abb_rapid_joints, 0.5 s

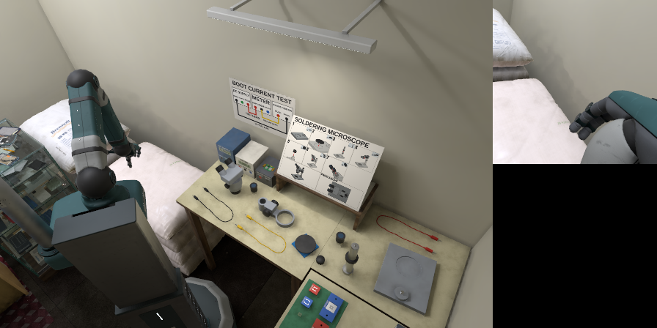R joints 5 50 127 -36 25, 528 -10 1059, 9 24 -97, 91 -41 -1, 59, tips 15 11 125, 21 85 126, 4 87 126. Torso joints 936. Base. Camera -743 -348 2156, 68 -13 -72, -27 -96 -9
MoveAbsJ [4.7,49.8,127.1,-35.7,24.6], vmax, fine, tool0;
g_MoveTo 59.4;
Set_thumb [15.1,11.4,124.6];
Set_index [21.3,85.1,125.7];
Set_middle [4.1,86.6,125.5];
Set_torso [936.1];
Set_base [0.0,0.0,0.0];

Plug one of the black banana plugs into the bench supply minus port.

MoveAbsJ [15.1,48.1,129.1,-35.4,18.9], vmax, fine, tool0;
g_MoveTo 24.5;
Set_thumb [16.1,35.2,121.7];
Set_index [20.3,64.6,123.7];
Set_middle [4.1,70.3,124.6];
